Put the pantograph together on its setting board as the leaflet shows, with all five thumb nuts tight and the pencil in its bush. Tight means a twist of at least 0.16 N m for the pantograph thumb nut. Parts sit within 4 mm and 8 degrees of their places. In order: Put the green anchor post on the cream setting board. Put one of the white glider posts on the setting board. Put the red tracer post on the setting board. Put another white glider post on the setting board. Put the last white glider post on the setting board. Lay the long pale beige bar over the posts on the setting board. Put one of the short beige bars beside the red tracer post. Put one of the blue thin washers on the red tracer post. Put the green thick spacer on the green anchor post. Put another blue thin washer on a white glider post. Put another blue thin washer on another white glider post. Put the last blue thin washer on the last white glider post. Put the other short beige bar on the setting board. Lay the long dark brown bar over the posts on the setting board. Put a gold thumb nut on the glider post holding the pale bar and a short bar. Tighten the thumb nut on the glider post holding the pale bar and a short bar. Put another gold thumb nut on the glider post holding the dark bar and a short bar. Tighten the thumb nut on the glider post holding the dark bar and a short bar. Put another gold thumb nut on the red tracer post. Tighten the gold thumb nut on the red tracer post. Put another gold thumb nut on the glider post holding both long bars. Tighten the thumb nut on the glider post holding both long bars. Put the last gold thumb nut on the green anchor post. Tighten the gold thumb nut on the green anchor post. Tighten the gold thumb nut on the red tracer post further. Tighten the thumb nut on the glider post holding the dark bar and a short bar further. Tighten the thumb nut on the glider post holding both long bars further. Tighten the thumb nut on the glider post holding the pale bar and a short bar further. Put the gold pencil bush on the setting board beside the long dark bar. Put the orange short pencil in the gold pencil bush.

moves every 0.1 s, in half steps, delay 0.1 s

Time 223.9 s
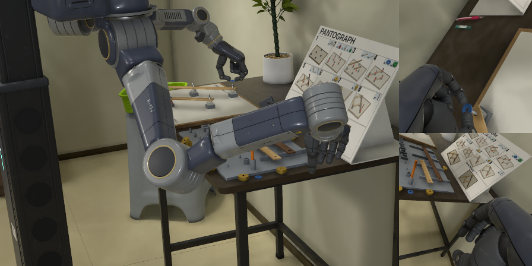C520 R548629557492595529532475591020t515530624i521564626m504564625r488565622l472567609e479617534 L517645780500600499402500518004t517467607i519441608m506456564r490458557l478459552e425583752

L498502500500500498500
L498506500501500494500
L498508502501500494500
L498508502
L498506500t501498499i501506497
L498506498
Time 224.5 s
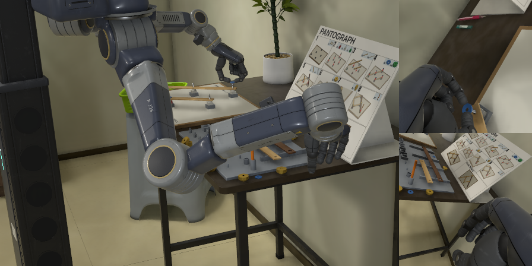C520 R548629557492595529532475591020t515530624i521564626m504564625r488565622l472567609e479617534 L517647781503600500402503518004t517467607i519441608m506456564r490458557l478459552e424585752

L498506498
L498506500
L498506500
L498506500
L498504500
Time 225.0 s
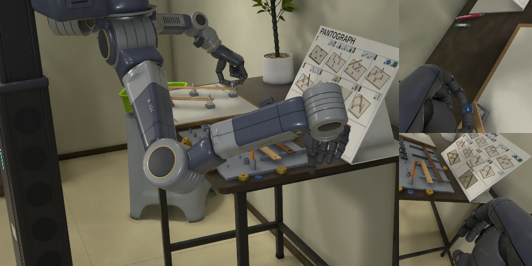C520 R548629557492595529532475591020t515530624i521564626m504564625r488565622l472567609e479617534 L517649781503600500402503518004t518468607i519441608m506456564r490458557l478459552e424586751

L498504500
L498506500e504496499
L498506500
L498502500
hold
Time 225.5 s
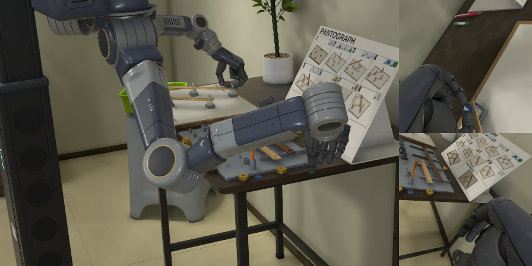C520 R548628557492595529532475591020t515530624i521564626m504564625r488565622l472567609e479617534 L517650781503600500402503518004t518468607i519441608m506456564r490458557l478459552e425586751

hold
hold
hold
hold
L498498498
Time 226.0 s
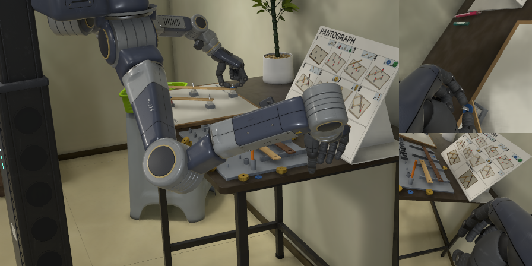C520 R548629557492595529532475591020t515530624i521564626m504564625r488565622l472567609e479617534 L517651781503600500402503518004t518468607i519441608m506456564r490458557l478459552e425586751

hold
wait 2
Lt500498499i500503499
Lt500499500i500501500
Lt500502500i500498500
Lt500504501i500497500
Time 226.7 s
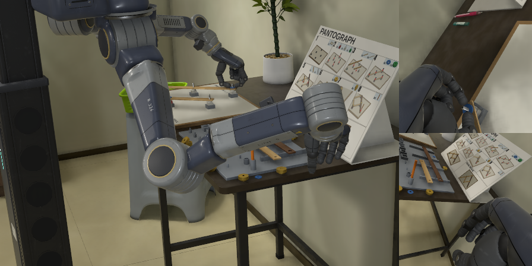C520 R548629557492595529532475591020t515530624i521564626m504564625r488565622l472567609e479617534 L517651781503600500402503518004t518468607i518441609m506456564r490458557l478459552e424586751

Lt500505500i500494500m500500501
Lt499506500i499491499m500501505r500500502l500500502
Lm500500506r500503504l500501503
Lt499502499m500500506r500501506
Li499499500m500500505
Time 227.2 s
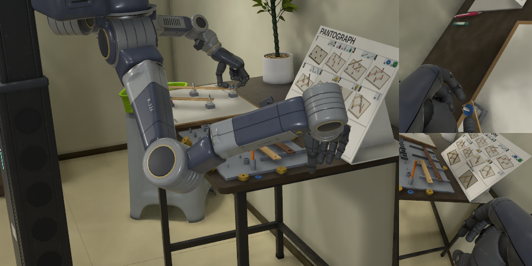C520 R548629557492595529532475591020t515530624i521564626m504564625r488565622l472567609e479617534 L517651781503600500402503518015t517475607i518433608m506457569r490459559l478460554e424586751

Lr500499503l500500502
Lm500500502r500500502
Lm500500501r500500502
Ll501500502
Lr500500501
hold
L499486496l500500501
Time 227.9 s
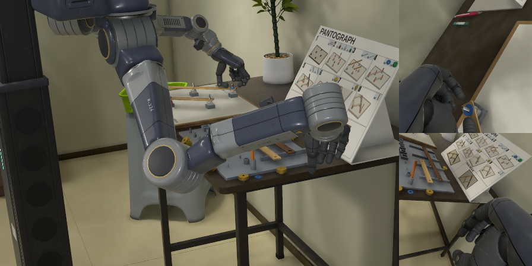C520 R548629557492595529532475591020t515530624i521564626m504564625r488565622l472567609e479617534 L517651781503600500402503518016t517475607i517432608m506457574r490459566l479460558e424586751

L500464490500496500500l500501501
L505456474500488500500t500498500i500501500
L511466453500476500500t500496499i500504499m500500498r500500498l500500499
L515482440500468500500t500499500i500501500m500500501r499500500l501500500e476462510
L516494434500464500500t500497499i500503499m500500499r500500499l500500499e490454508
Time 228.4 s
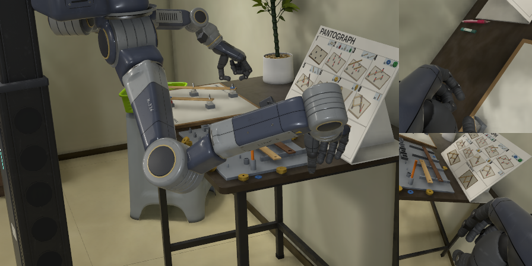C520 R548629557492595529532475591020t515530624i521564626m504564625r488565622l472567609e479617534 L519643773502600500400502505013t517473606i517434607m506457573r490459565l478461559e420581753

L515502432500464500500t500501500i500501500m500500501r500500501l500500501e509448506
L514504434498464500500t500498499i500503499m500500499r500500499l500500499e522438502
L514504434498464500500t500501501i500499501m500500501r500500501l500500501e533442498
L515504432498464500500e546456492
L517504432498464500500
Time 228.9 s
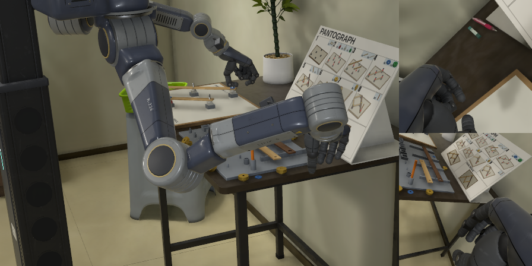C520 R548628557492595529532475591020t515530624i521564626m504564625r488565622l472567609e479617534 L524644756502600501404502472011t517472606i518435607m506457573r490460565l478461559e422566754

L514504434498464502500
L514502435500462500500
L514502434500462500500e554506484
L514502434500464500500e561510479
L514502435500464500500e566516474
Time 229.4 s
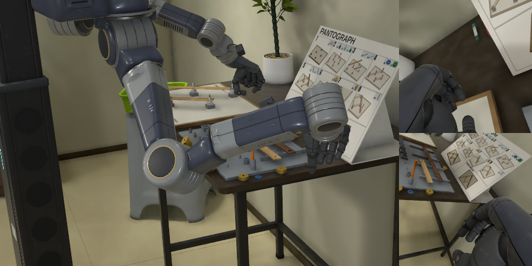C520 R548629557492595529532475591020t515530624i521564626m504564625r488565622l472567609e479617534 L528645740501600501417501445012t517473607i518434608m506457574r490460566l478461560e435564751

L514504434498464500500e567518470
L514506434498464500500e570516462
L514506434500464500500e571516456
L516506434500464500500e573518449
L514506434500464500500
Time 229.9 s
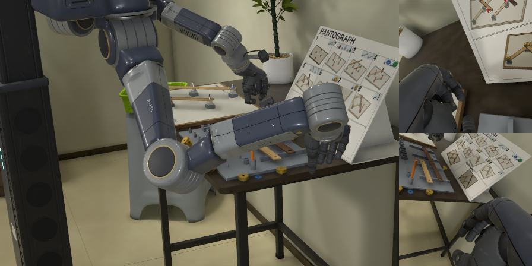C520 R548629557492595529532475591020t515530624i521564626m504564625r488565622l472567609e479617534 L533647720501600501443501418012t517473607i518434608m506457574r490460566l478461560e453568742

L514506435500466500500
L513508439498468502500
L510508445498468502500e549516444
L508510457500474500500
L505514472500486500500
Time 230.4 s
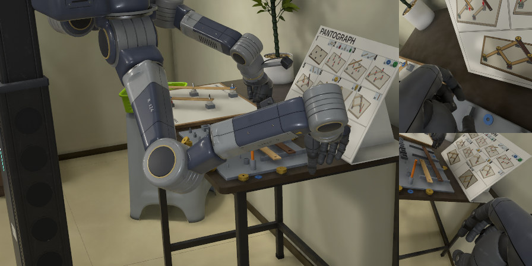C520 R548629556492595529532475591020t515530624i521564626m504564625r488565622l472567609e479617534 L537649704501600500471500404012t517473607i518434608m506457574r490460566l478461560e468574727

L501512486500494500500
hold
L498502502
hold
hold
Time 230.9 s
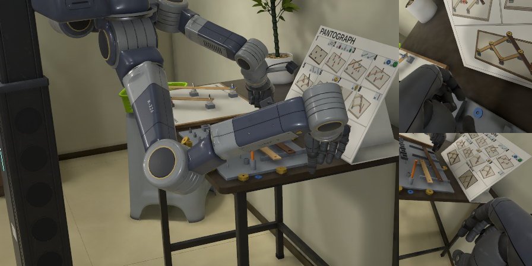C520 R548629557492595529532475591020t515530624i521564626m504564625r488565622l472567609e479618534 L538651701500600500475500403012t517473607i518434608m506457574r490460566l478461560e472576722

hold
hold
L498498502
hold
L500498502
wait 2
L496510499500498498500t500502500i499498500
L496522501503498496500
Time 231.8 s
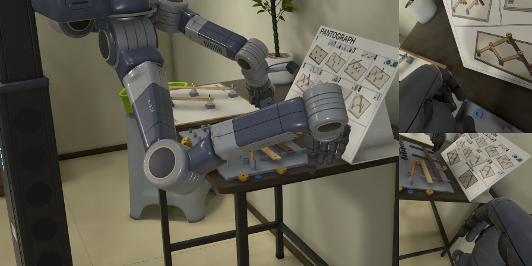C520 R548629557492595529532475591020t515530624i521564626m504564625r488565622l472567609e479618534 L538651702501600500475500403012t517473607i518434608m506457574r490460566l478461560e472576722

L496528501i500498500
L496524499
L498518500
L498514502
L498512502
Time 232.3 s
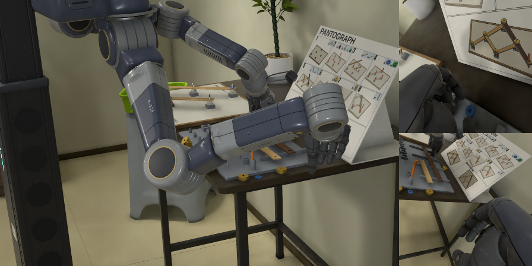C520 R548629557492595529532475591020t515530624i521564626m504564625r488565622l472567609e479618534 L538658702502600501476502403015t517474607i517431608m506457574r490460566l478461560e472580721

L498508502
L498504502
hold
L498500502
hold
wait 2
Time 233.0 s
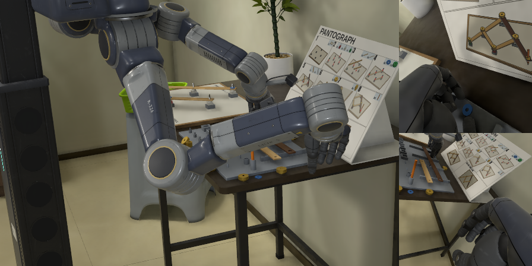C520 R548629557492595529532475591020t515530624i521564626m504564625r488565622l472567609e479618534 L538660702502600501476502403015t517474607i517431608m506457574r490460566l478461560e472581721

hold
L498500500
L498502500
hold
L498502502
L498502502
hold
L498502502
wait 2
Lt500495500i500505500
hold
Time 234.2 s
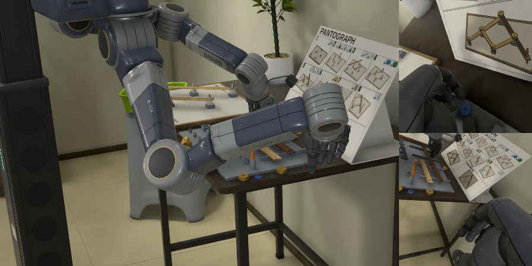C520 R548629556492595529532475591020t515530624i521564626m504564625r488565622l472567609e479618534 L538660702502600501476502403015t517475607i517431608m506457574r490460566l478461560e472582721

Lt501495500
Li501505500
Li501505500
Lt500499500
Lt500498500i500505500
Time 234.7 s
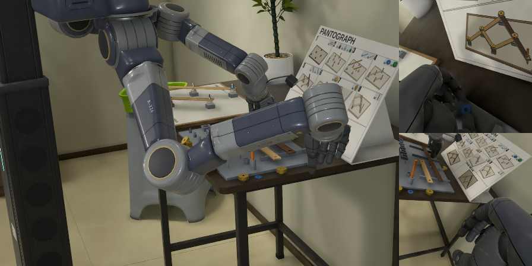C520 R548629557492595529532475591020t515530624i521564626m504564625r488565622l472567609e479618534 L538660702502600501476502403006t518469606i518439608m506457574r490460566l478461560e472582721

L498496502t500497500i500505500
L498490500i500502500
L496476499t500498499i500501499l501500499
L496458501t501497497i501503497m500500497r500500497l501500497
L492440511t500498498i500502498
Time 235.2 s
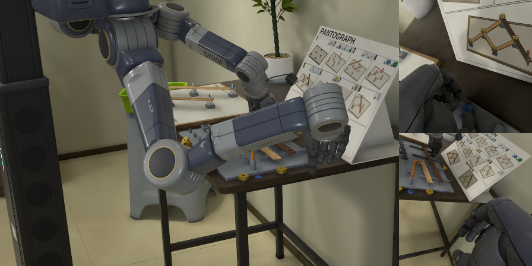C520 R548629557492595529532475591020t515530624i521564626m504564625r488565622l472567609e479618534 L538658702502600501476502403004t517468607i518441608m506457574r490460566l478461560e472581721

L486426522t500498499i501504499m500500497r500500497e487454528
L473430544498498500500m500500497r500500497l500499498
L456454571m500500497r500499498
L445480589500498502500e437484565
L442492595e429480564
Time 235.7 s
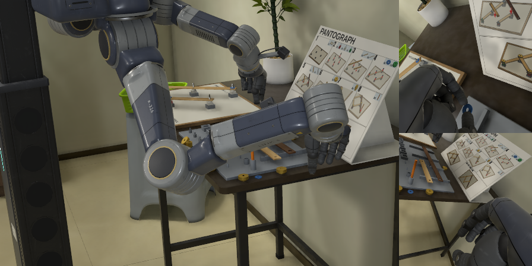C520 R548629556492595529532475591020t515530624i521564626m504564625r488565622l472567609e479618534 L532642711502600501477501403004t518468607i519441609m506457569r490459561l479460556e464572732

L440498594500498500500e424484559
L440498594e423488553
L442496595500498500500t500497498i501504497r500500499l500500499e420490546
L441500597500498502500m500499499e417490539
L441498597500496500500e423488530
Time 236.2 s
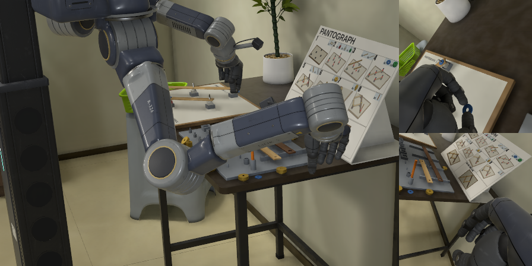C520 R548629557492595529532475591020t515530624i521564626m504564625r488565622l472567609e479618534 L517641737502600501478501402004t518468607i519441609m506457568r490459561l479460555e443567748

L442498595r499499499e420488526
L442498595500498500500e421490520
L442498595e424490514
L441498597500498500500e425492510
L442500595e434498506
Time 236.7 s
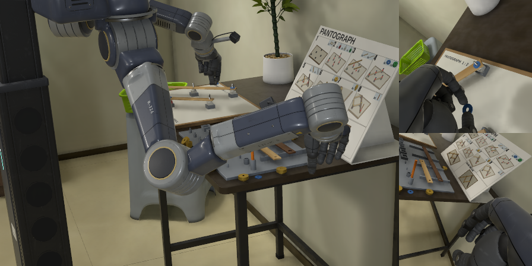C520 R548629557492595529532475591020t515530624i521564626m504564625r488565622l472567609e479618534 L501641763501600501480501402004t518468607i519441608m506456567r490458560l478460554e421564754

L444502591500498500500e438500503
L447502586500498500500i500505498m500500499r500500499l500500499e453496499
L456504573500498500500
L465506555500498500500
L477512534m500500499
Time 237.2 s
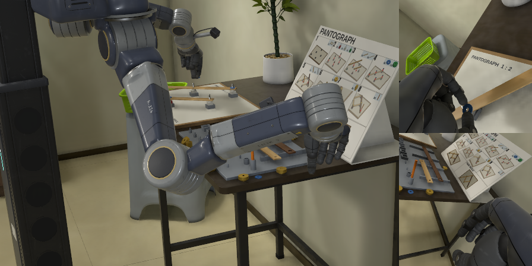C520 R548629557492595529532475591020t515530624i521564626m504564625r488565622l472567609e479618534 L488642785501600500482500402004t518468607i519441608m506456567r490458559l478460554e406563755

L489518516
L495514505
L498506500
hold
hold
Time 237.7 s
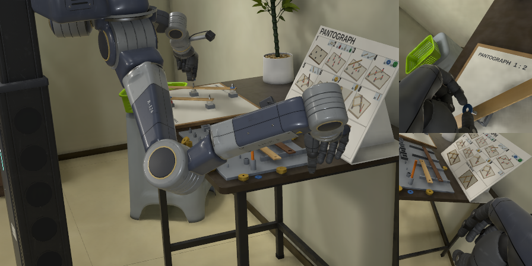C520 R548629557492595529532475591020t515530624i521564626m504564625r488565622l472567609e479618534 L484645792501600500482500402004t518468607i518441608m507456566r490458559l478460553e404566755

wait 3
L500502502
L498508502502500500500
L498510502
L498506500
L498504500
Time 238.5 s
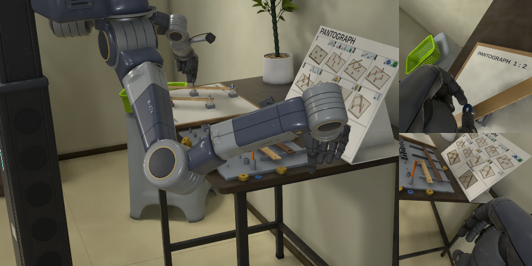C520 R548629557492595529532475591020t515530624i521564626m504564625r488565622l472567609e479618534 L484647792501600501482501402004t518468607i518441608m507456566r490458559l478460553e404567755

L498506500
L498506500
L500506500
L500506500
L498506498
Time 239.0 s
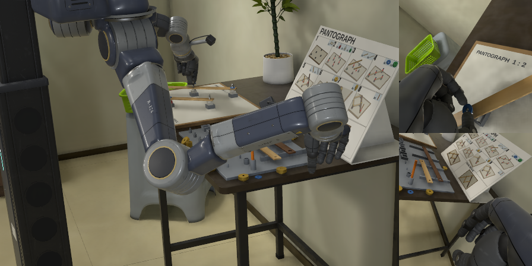C520 R548629557492595529532475591020t515530624i521564626m504564625r488565622l472567609e479618534 L484648792501600501483501402004t518468607i518441608m507456566r490458559l478460553e404568755

L498504500
L498504500e508494501
L498506500e508494501
L498504500e506502501
Re502500500 L498504500e502506500
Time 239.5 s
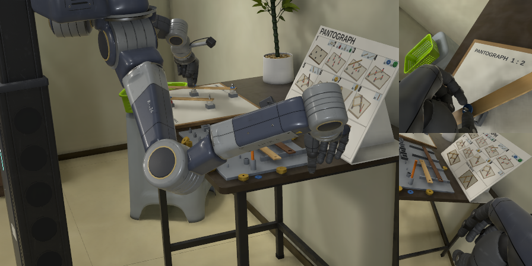C520 R548629557492595529532475591020t515530624i521564626m504564625r488565622l472567609e479618534 L484650792501600501482501402004t518468607i518441608m507456566r490458559l478460553e405568755

L498500500t499497499i501505497l501499500e500502500
Le500500500
hold
Lt500498498i501504498
Lt500498499i501503499m500500501
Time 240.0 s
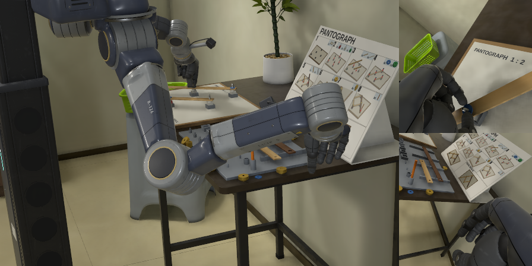C520 R548629557492595529532475591020t515530624i521564626m504564625r488565622l472567609e479618534 L484651792501600501482501402004t517468607i518441608m507456566r490458559l479459553e405568755

Lt500499499i500501499
Lt500501500i500499500m500500499
Lt500502501i499498500m500500499
Lt500504501i500496500
Lt500508500i499491500m500501503r500500502l500500502
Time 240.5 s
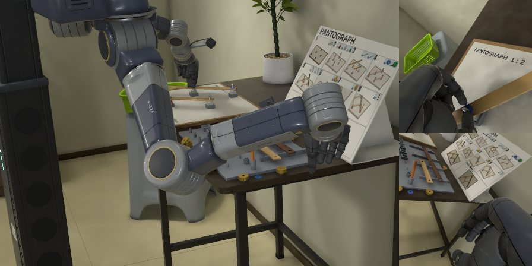C520 R548629557492595529532475591020t515530624i521564626m504564625r488565622l472567609e479618534 L484651792501600501482501402005t517468607i518441608m507456566r490458559l479459553e405568755

Lt500505499m500501505r500500503l500501504
Lm500500506r500500503
Lm500500505l501502503
Lm500500504r500500502l501501503
Lr500500502l500500502
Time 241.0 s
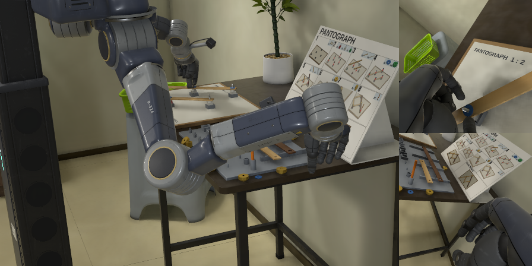C520 R548629557492595529532475591020t515530624i521564626m504564625r488565622l472567609e479618534 L484651792501600501482501402016t517475607i517432608m507456572r490458562l478460557e405568755

Lr500500502l500500501
hold
Lr500501501
hold
L498498500r500501501
L498482500r500501501
L496464499
L487456502500512500500
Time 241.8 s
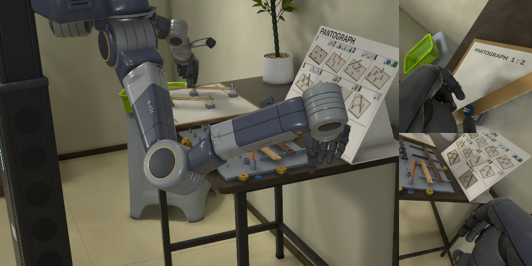C520 R548629557492595529532475591020t515530624i521564626m504564625r488565622l472567609e479618534 L484649792501600501483501402016t517475607i517432608m507457574r490460565l479461559e405568755

L479458504500524500500
L474462507500530500500
L472464509500534500500e449472488
L468470510498536500500e452474487
L466474510498534500500e450480485
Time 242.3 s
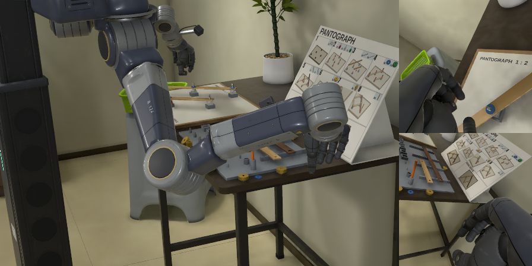C520 R548628557492595529532475591020t515530624i521564626m504564625r488565622l472567609e479618534 L479639794500600501462501407016t517475607i517432608m507457574r490460566l479461559e394561753

L466474508498534500500e452484483
L466472508500536500500
L466472510500536500500
L464474509500534500500
L464476509498534500500
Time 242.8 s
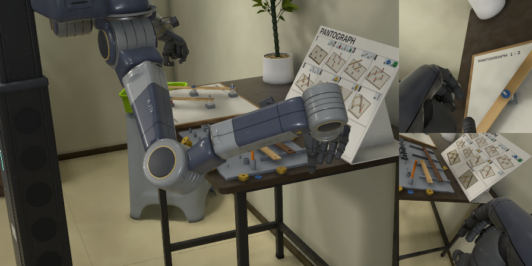C520 R548629557492595529532475591020t515530624i521564626m504564625r488565622l472567609e479618534 L471632795500600500437500423016t517475607i517432608m507457574r490460566l479461559e381557748

L466476510498534500500
L477484506500522500500e483514493
Le494500497
L498498498500502500500
hold
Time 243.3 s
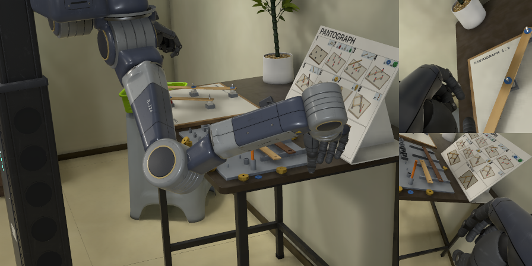C520 R548628557492595529532475591020t515530624i521564626m504564625r488565622l472567609e479618534 L464627797501600499419500441016t517475607i517432608m507457574r490460566l479461559e374561745

hold
L498500500
hold
hold
hold
L498500498
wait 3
B500503500
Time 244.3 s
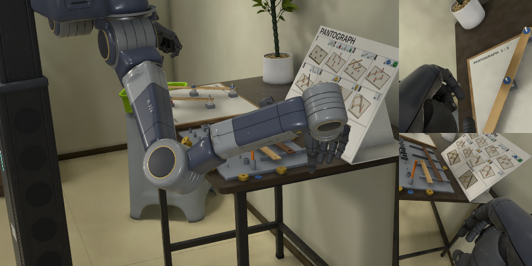C520 R548628557492595529532475591020t515530624i521564626m504564625r488565622l472567609e479618534 L464627797501600499419500441016t517475607i517432608m507457574r490460566l479461559e374561745

B500514500
L498500502 B501527500
B501533500
B500527500
hold
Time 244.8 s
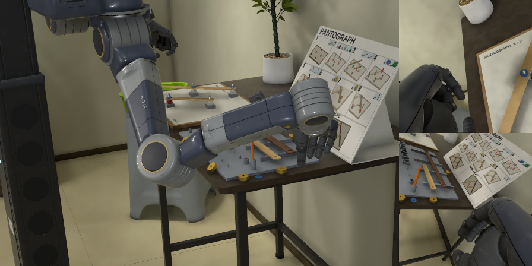C520 R543628567492595529532475591020t515530624i521564626m504564625r488565622l472567609e475618543 L459628808501600499419500441016t517475607i517432608m507457574r490460566l479461559e370561754

hold
hold
hold
hold
hold
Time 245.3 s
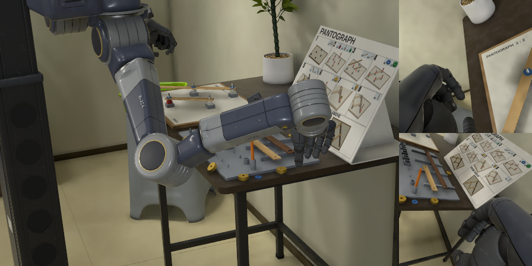C520 R543629567492595530532474591020t515530624i521564626m504564625r488565622l472567609e474618545 L459626807500600500419500442016t517475607i517432608m507457574r490460566l479461559e369561756

hold
hold
hold
hold
Ri500501500
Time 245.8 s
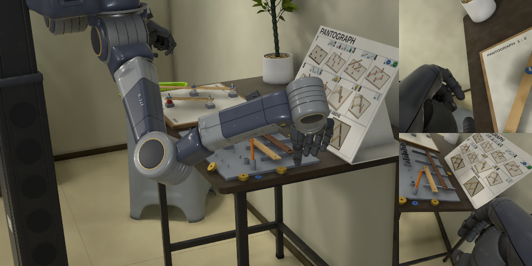C520 R542629568492595529532475591020t515530624i521564626m504564625r488565622l472567609e474618546 L458627808501600499419500441016t517475607i517432608m507457574r490460566l479461559e368561757

Rt517505500i501510501m500507502r500502500
Rt540524490i503544496m499532505r499516503l498505501
Rt549543475i504564484m500564495r497546499l495516499
Rt534556460i504561475m500574480r496561488l490541488
Rt505555457i503538475m501551478r497555479l488547479
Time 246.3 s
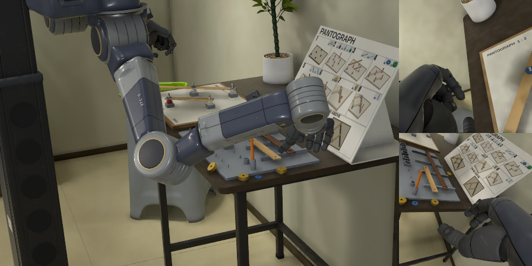C520 R542629568492595529532475591040t561558611i524616619m503611629r486595625l469577609e474618546 L458627808501600499419500441016t517475607i517432608m507457574r490460566l479461559e368561756

Rt489536471i502518484r498533481l492537478
Rt493515487i500506494m501506494r499515489l498516487
Rt498498503i496489511m500492506r500502498l501505495
Rt497485510i490458527m499452518r501471515l502491507
Rt486471514i491425528m500410499r504427511l507454517
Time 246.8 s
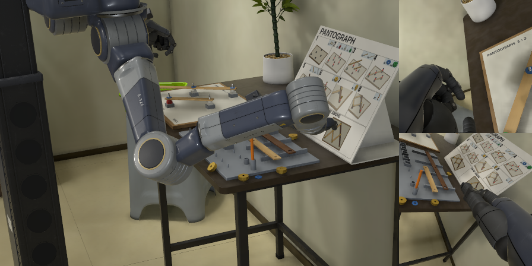C520 R542628568492595529532475591024t561600577i524636605m504642613r483638605l460621587e474618546 L458627808501600499419500441016t517475607i517432608m507457574r490460566l479461559e368561756

Rt475460508i495424515m502410461r506408475l515423496
Rt468458497i500445501m503445452r506432449l515432469
Rt477471493i501475496r503472453l518465460
Rt486482496i500495499r501496478l508493475
Rt493496495i500498500m500500494l501499491
